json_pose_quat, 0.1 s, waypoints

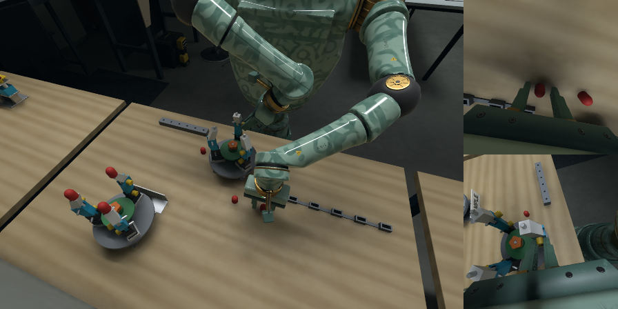R 352 -26 146, 1 -57 -82, -100 -1 0, 12. L 541 92 16, 0 0 -100, 2 -100 0, 40. Base. Camera 825 109 615, -58 -23 -79, -35 94 -2
{"right": {"position": [0.352, -0.026, 0.146], "rotation": [0.209, 0.678, -0.672, 0.211], "gripper": 0.012}, "left": {"position": [0.541, 0.092, 0.016], "rotation": [0.000, 1.000, 0.009, 0.000], "gripper": 0.040}, "base": [0.000, 0.000, 0.000]}

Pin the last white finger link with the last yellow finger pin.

{"right": {"rotation": [0.211, 0.677, -0.672, 0.213], "gripper": 0.022}, "left": {"rotation": [0.003, 1.000, 0.009, -0.003]}, "base": [0.000, 0.001, 0.001]}
